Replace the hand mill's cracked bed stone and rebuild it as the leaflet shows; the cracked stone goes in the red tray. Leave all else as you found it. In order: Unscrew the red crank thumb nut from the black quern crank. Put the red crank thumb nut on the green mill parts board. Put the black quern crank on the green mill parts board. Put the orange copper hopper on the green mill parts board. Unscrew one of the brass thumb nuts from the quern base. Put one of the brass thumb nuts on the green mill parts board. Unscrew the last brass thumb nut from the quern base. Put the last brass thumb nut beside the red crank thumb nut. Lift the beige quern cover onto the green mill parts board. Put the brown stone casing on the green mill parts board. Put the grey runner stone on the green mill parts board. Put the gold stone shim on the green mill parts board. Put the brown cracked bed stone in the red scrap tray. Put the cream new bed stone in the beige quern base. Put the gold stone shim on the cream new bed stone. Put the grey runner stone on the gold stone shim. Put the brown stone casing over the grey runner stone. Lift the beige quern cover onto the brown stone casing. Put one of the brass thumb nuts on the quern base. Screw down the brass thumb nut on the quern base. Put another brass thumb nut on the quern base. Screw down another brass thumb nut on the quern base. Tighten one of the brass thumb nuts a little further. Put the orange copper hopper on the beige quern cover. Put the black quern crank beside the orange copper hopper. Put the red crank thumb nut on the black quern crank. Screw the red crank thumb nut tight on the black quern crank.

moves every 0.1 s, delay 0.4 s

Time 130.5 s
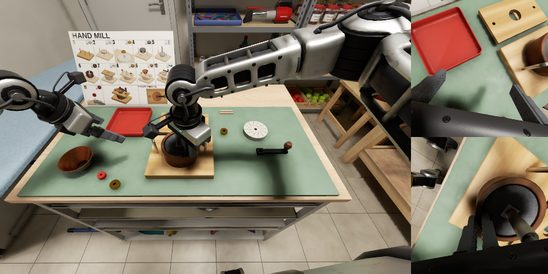C549 R489600320500600500429499571010e559526317 L429593337531587537577500436110e374543255 E492549

R500479500
R500478500
R500473500
R500467500 L501499500
R499459500 L505495499
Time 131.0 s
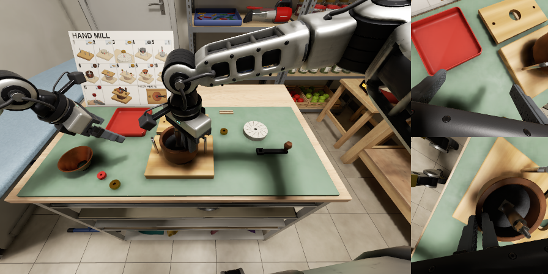C549 R489591320500600500429500571009e560520316 L429593337531587537577500436110e374543255 E492549

R500454500 L512489498
R505457499 L522482497
R512465497 L532478496
R527480493 L539477496
R541494490e541495490 L543478495
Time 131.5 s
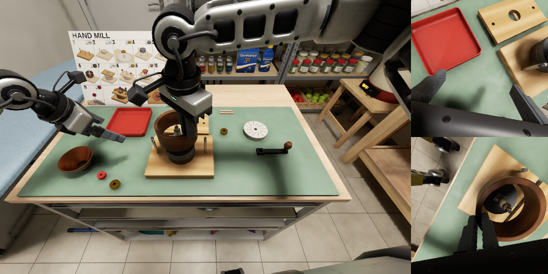C549 R489573320500600500429500571009e561511314 L430591337532587537577500436110e375542256 E492549

R549507488 L546480495
R550518487 L548483494e517493530
R547528487 L548489494
R544533488 L548497494
R539538489e536520484 L545509495
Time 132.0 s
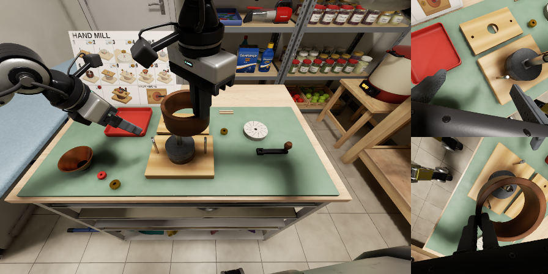C549 R503561316500600500429499571009e578507309 L450580334531587537577500436110e380540267 E492549

R533544491e530521485 L539521496
R526548493 L527531497
R520550495 L515536498
R512547497 L506530499
R505541498 L502520499
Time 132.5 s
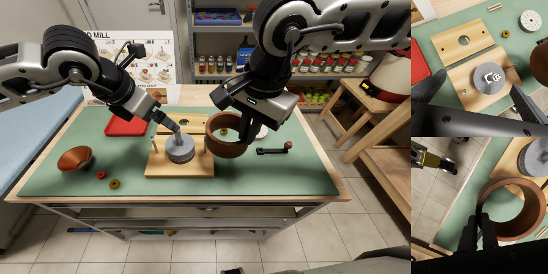C549 R526578309500600500429500571009e599519300 L475579331531588537577500436110e393541283 E492549

R502530499 L500510499
R501519500 L500504500
R500509500
hold
hold
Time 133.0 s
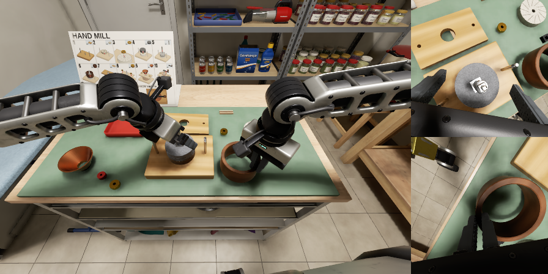C549 R534603307500600500429500571009e603531298 L481593330531587537577500436110e396548284 E492549

R499500500500500500516 L499506500
L499513500
L500518500
L500519500
L500516499
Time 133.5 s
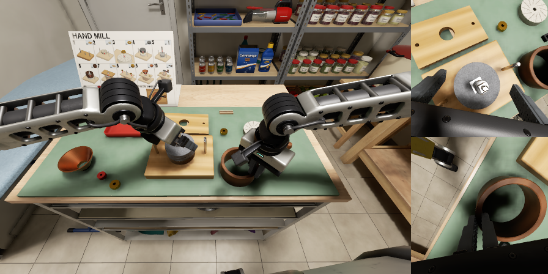C549 R534607307500600500429500571009e603532298 L481594330532587537577500436110e396549284 E492549

L500513499
L500508500
hold
hold
L500499500500500500472
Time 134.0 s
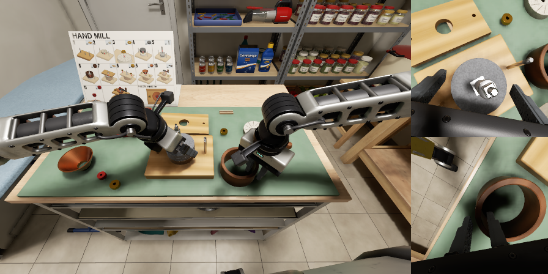C549 R534607307500600500429500571026e603532299 L481602330531587537577500436110e397553283 E492549

hold
hold
hold
L500500500
hold
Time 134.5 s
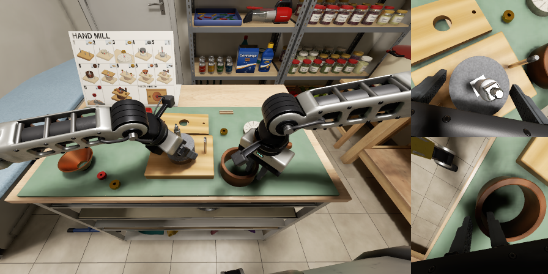C549 R534607307500600500429500571026e603532299 L481604330532587537577500436088e397554283 E492549

L500500500500500500490
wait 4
R500491500e501493499 L500492500
R498481501e499486500 L499482500
R488473504500497500500e492485506 L498470501
R477470508500495500520 L494464500
R466473513500493500500 L480461500
R458478516500491500500 L465465499e475479480
R454484518500490500500 L453475499e470483470
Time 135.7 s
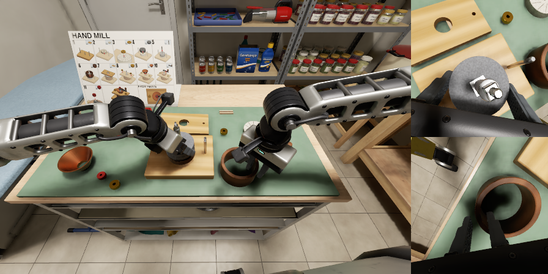C549 R533601308500600500429500571026e602527299 L480600330531588537577500436088e396550283 E492549

R453489518500490500500 L447485500e470488464
R452494518500490500500 L445496500e472493460
R452498519500490500500 L445507500e476498459
R453504519500490500500 L450521500e482501464
R454510518501490501500 L457531500
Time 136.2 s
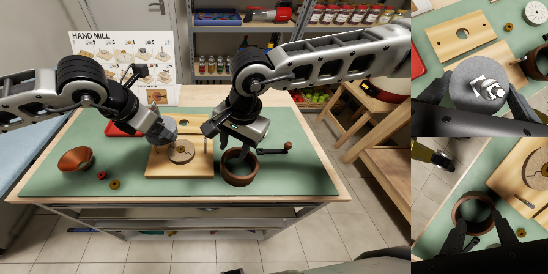C549 R513589316500600500419500559046e581522311 L464584330531588537577500436088e383541271 E492549

R461519515501491501500 L468542499
R469524512501493500500 L478547499
R482525508501496500500 L489546499
R493520504 L496540499
R499511502 L500529499
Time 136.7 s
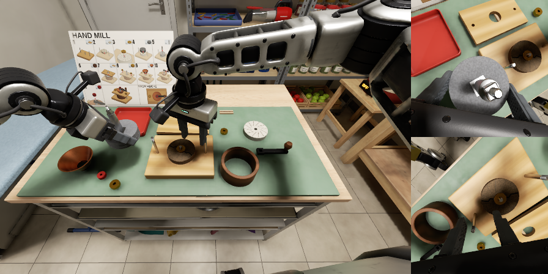C549 R487591326500600500409500542046e556525317 L438593330532587537576499436088e374543254 E492549

L501517500
L500507499
L500502499
hold
hold
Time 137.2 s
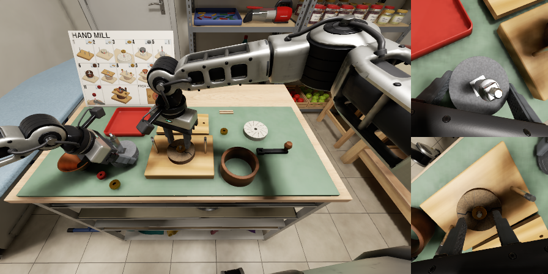C549 R480600329500600500407500538046e550530317 L433614330531587537577500436088e375548253 E492549

L500499500
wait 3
R500507499 L500500500500500500522
R500514499
R500516499
R500514500
R500508499
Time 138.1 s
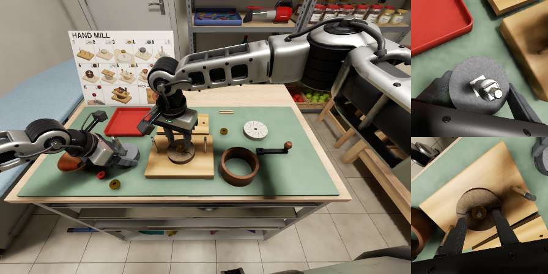C549 R480600329500600500407500538046e550531317 L433616330531587537577500436088e375549253 E492549

hold
hold
R500501500500500500474
hold
hold
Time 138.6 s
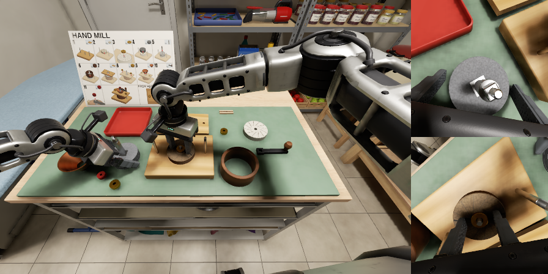C549 R480607329500600500407500538045e549534317 L433616330531587537577500436110e375549253 E492549

R500501500
R500501500500500500492
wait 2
R500493500
R500485500
R501477501
R504472501 L500498500
R514466504 L500490500
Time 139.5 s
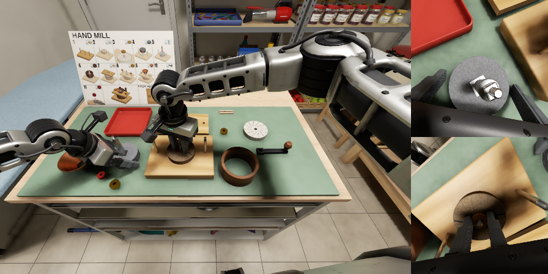C549 R480606329500600500407500538025e549533317 L433616330531587537577500436110e375549253 E492549

R526465506 L503480499500503501500
R539474509 L512475498497513504500
R547488510499500500500 L523475497494525507500
R550503512 L531481497493536510500
R550514512 L535487496493543513500
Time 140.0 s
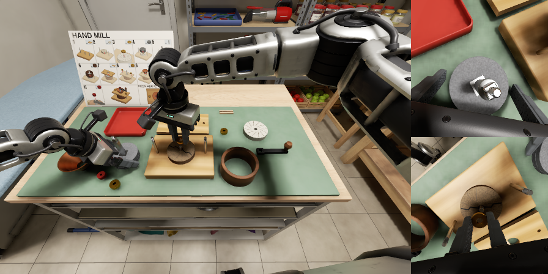C549 R484592330500600501407500538025e557525317 L433613330532587537576500435110e375548253 E492549

R547524510 L536491496494546515500
R542531509e530511490 L535494497497546515500
R535539508 L534496499500546515500e537489543
R527543507 L533498500503545516500
R518542504 L534498502506545515500
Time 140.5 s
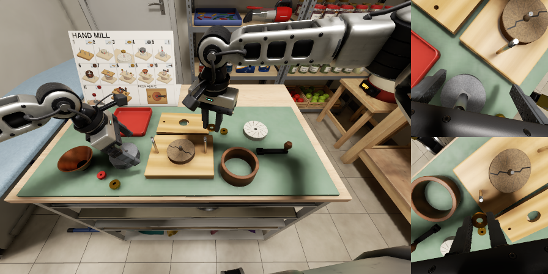C549 R510591335500600500407500538025e580527312 L448603328528596509527501404110e385546273 E492549

R509537502 L535500502508545513500
R503527501 L533500503509543511500
R500517500 L531500504510540509500
R500508500 L525500504509531506500
R500503500 L517500502506521503500
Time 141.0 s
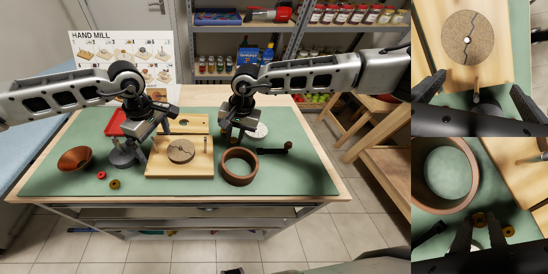C549 R525612338500600499407500538025e587536309 L466601328501600500444500417110e406541292 E492549

L508500501503510501500
hold
L501501500
L501500500500500500500
L500500500
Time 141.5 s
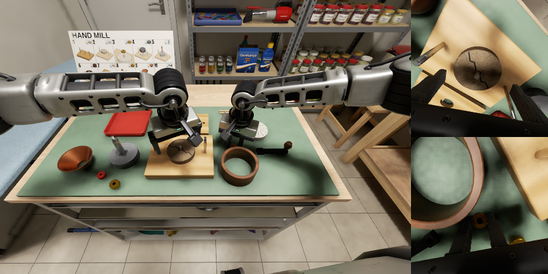C549 R525618339500600500407500538025e586538310 L479601329493598516408500460110e415539297 E492549

R500501500500500500521 L500501500
L500509500
L500517500
L500520500
L500518499
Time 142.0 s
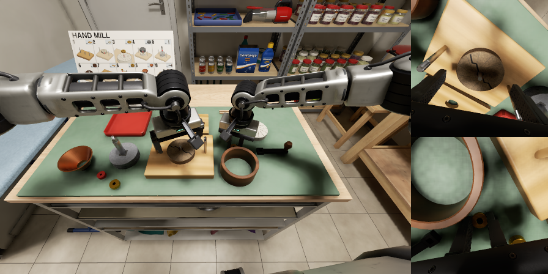C549 R525618339500600500407500538025e586538310 L480601329493598518407500463110e416539297 E492549

L500510500
L500504500
hold
hold
L500499500500500500472
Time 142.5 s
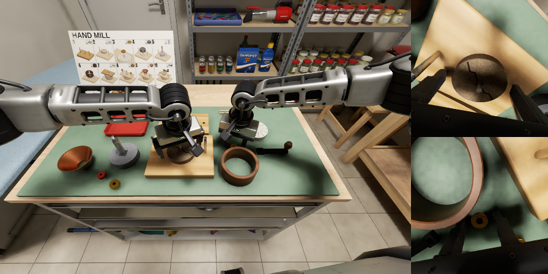C549 R525618339500600500407500538046e586538310 L480609329493598518407500463110e417542297 E492549

hold
hold
L500500500
hold
hold
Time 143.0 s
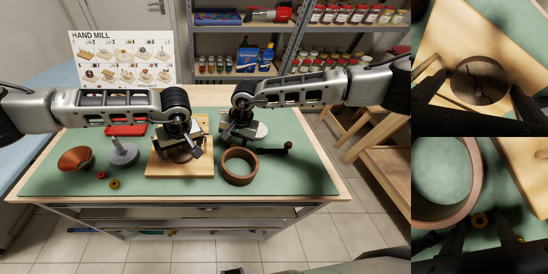C549 R525618339500600500407500538046e586538310 L480610329493598518407500463092e417543297 E492549

R501492500 L500493500500500500490
R503483502500500500540 L500485500
R510476509500500500540 L500480500
R518476516500500500540 L500478500
R527483524500500500525 L500476500
R534491529 L499474501
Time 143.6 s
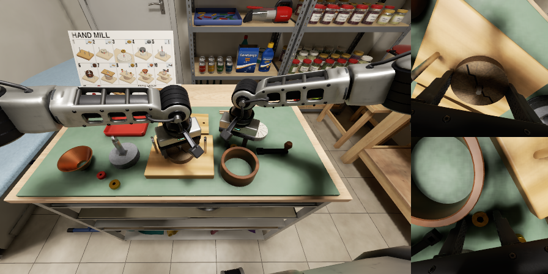C549 R526615339500600500407500538055e587536309 L480607329493598517407500463089e416541297 E492549

R535498529 L493469506500498500500
R531502526 L485465511500496500500
R523504519 L474470519500495500500
R515504513 L465481526500493500500
R507502507 L459494530500492500500
